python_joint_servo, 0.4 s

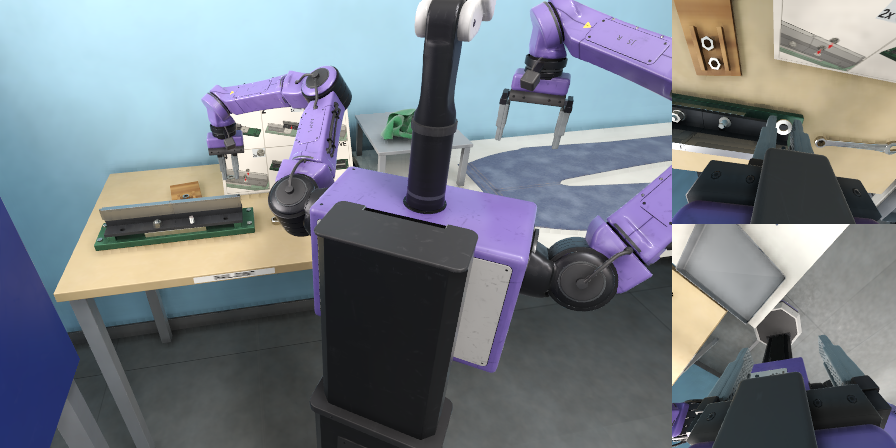R joints 158 38 69 106 101 126 -162, 336 -125 1168, 0 0 -100, 0 -100 0, 94. L joints 121 6 -76 92 85 -87 -29, 349 630 921, 1 1 -100, 58 -82 0, 22. Torso joints 653. Base. Camera -576 -134 1527, 75 35 -56, 42 -91 -1
right.servo_j([2.758, 0.670, 1.198, 1.847, 1.764, 2.194, -2.824])
right.gripper.move(0.094)
left.servo_j([2.104, 0.097, -1.326, 1.612, 1.482, -1.526, -0.504])
left.gripper.move(0.022)
torso.move(0.653)
base.move(0.000, 0.000, 0.000)

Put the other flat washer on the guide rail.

right.servo_j([2.759, 0.670, 1.198, 1.845, 1.764, 2.195, -2.824])
left.servo_j([2.203, 0.235, -1.494, 1.639, 1.428, -1.584, -0.688])
left.gripper.move(0.000)
